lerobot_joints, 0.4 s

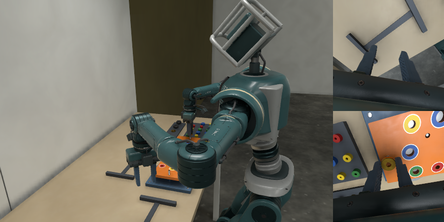R joints 63 55 -74 122 -106 92 -122, 370 -210 95, 0 0 -100, -12 99 0, 27. L joints 95 92 -95 131 -90 90 -4, 304 368 168, 0 0 -100, -68 -73 0, 44. Torso joints 423. Base. Camera -129 1049 699, 42 -84 -34, -90 -44 -4
{"right_j1.pos": 63.2, "right_j2.pos": 55.4, "right_j3.pos": -74.1, "right_j4.pos": 122.3, "right_j5.pos": -105.8, "right_j6.pos": 92.2, "right_j7.pos": -122.2, "right_grip.pos": 24, "left_j1.pos": 95.0, "left_j2.pos": 92.3, "left_j3.pos": -95.4, "left_j4.pos": 131.0, "left_j5.pos": -90.4, "left_j6.pos": 90.0, "left_j7.pos": -3.9, "left_grip.pos": 40, "t1.pos": 422.9, "forward.pos": 0.0, "left.pos": 0.0, "turn_left.pos": 0.0}

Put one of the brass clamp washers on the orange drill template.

{"right_j1.pos": 62.1, "right_j2.pos": 55.5, "right_j3.pos": -74.8, "right_j4.pos": 122.0, "right_j5.pos": -107.2, "right_j6.pos": 91.1, "right_j7.pos": -122.4, "right_grip.pos": 13, "left_j1.pos": 95.1, "left_j2.pos": 92.3, "left_j3.pos": -95.4, "left_j4.pos": 131.1, "left_j5.pos": -90.4, "left_j6.pos": 90.0, "left_j7.pos": -3.9, "left_grip.pos": 40, "t1.pos": 422.9, "forward.pos": -0.2, "left.pos": -0.2, "turn_left.pos": 0.0}
